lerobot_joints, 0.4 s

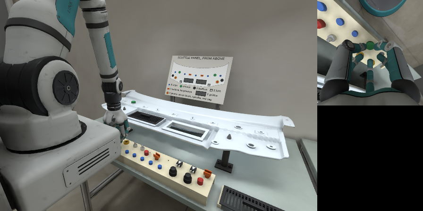R joints -25 24 139 0 17 -53, 366 141 101, 0 0 -100, 21 98 0, 38, tips 0 -27 147, 25 -8 147, 16 22 147, -15 21 147, -26 -8 147. Torso joints 752. Base. Camera -66 -357 485, 80 50 -33, 53 -85 1
{"j1.pos": -24.7, "j2.pos": 23.6, "j3.pos": 138.9, "j4.pos": -0.4, "j5.pos": 17.3, "j6.pos": -52.5, "grip.pos": 24, "thumb_x.pos": 0.0, "thumb_y.pos": -27.0, "thumb_z.pos": 146.8, "index_x.pos": 25.5, "index_y.pos": -7.9, "index_z.pos": 146.8, "middle_x.pos": 16.0, "middle_y.pos": 21.8, "middle_z.pos": 146.7, "ring_x.pos": -15.5, "ring_y.pos": 21.5, "ring_z.pos": 146.9, "little_x.pos": -25.6, "little_y.pos": -8.4, "little_z.pos": 147.0, "t1.pos": 751.7, "forward.pos": 0.0, "left.pos": 0.0, "turn_left.pos": 0.0}

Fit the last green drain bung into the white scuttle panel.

{"j1.pos": -24.7, "j2.pos": 26.0, "j3.pos": 138.4, "j4.pos": -0.5, "j5.pos": 15.4, "j6.pos": -52.4, "grip.pos": 24, "thumb_x.pos": 0.0, "thumb_y.pos": -27.6, "thumb_z.pos": 147.0, "index_x.pos": 25.4, "index_y.pos": -7.8, "index_z.pos": 146.3, "middle_x.pos": 15.5, "middle_y.pos": 22.3, "middle_z.pos": 146.3, "ring_x.pos": -15.9, "ring_y.pos": 21.5, "ring_z.pos": 146.5, "little_x.pos": -25.6, "little_y.pos": -8.1, "little_z.pos": 146.6, "t1.pos": 751.6, "forward.pos": 0.0, "left.pos": 0.0, "turn_left.pos": 0.0}
